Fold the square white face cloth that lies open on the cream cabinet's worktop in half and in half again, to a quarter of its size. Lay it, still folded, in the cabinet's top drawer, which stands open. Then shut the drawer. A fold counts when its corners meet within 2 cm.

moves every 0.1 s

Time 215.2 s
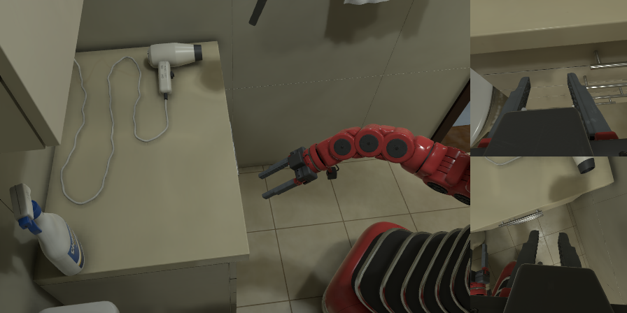C555 R512643455470595509529500596026e579591443 L519720384424564491488500599050e614673366

hold
L502499499500500500500
hold
hold
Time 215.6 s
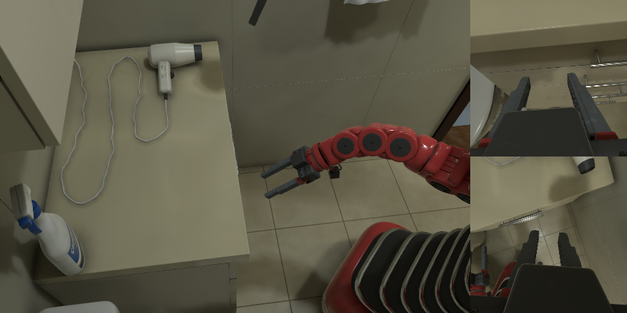C555 R512643454470595509529500596026e579591443 L520719384424564490487500599050e615672366

L501499500
hold
hold
hold
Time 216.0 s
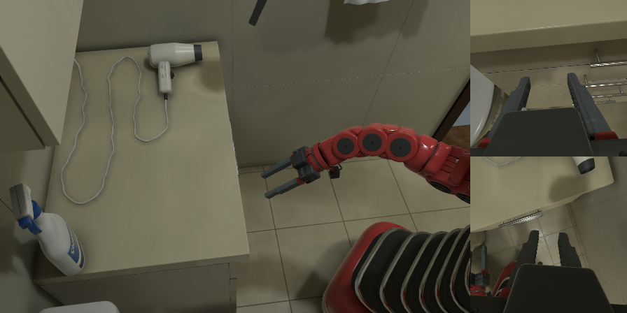C555 R512643454470595509529500596026e579590443 L520719384424564490487500599050e615672366

hold
hold
hold
hold
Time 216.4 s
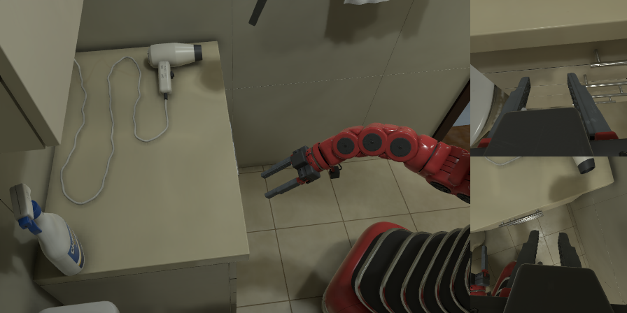C555 R512643454470595509529500596026e579591443 L520719384424564490487500599050e615672366

done
